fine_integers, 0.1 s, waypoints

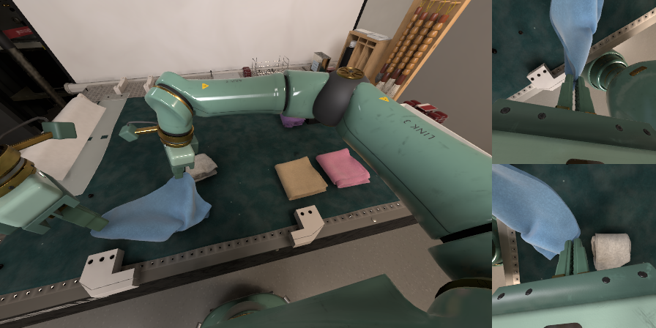R 477 101 937, 1 27 -96, 96 27 9, 3. L 339 212 1008, -5 -19 -98, -67 -73 18, 6. Base. Camera 175 -17 1289, 63 -15 -76, -22 -97 0
47671,10065,93659,-17855,-23734,-3351,255,33866,21227,100801,27461,-10543,385,606,0,0,0

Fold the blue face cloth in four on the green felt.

46828,6784,97553,-18317,-23270,-3758,191,34742,19944,103406,26376,-12609,1417,747,1,63,-2
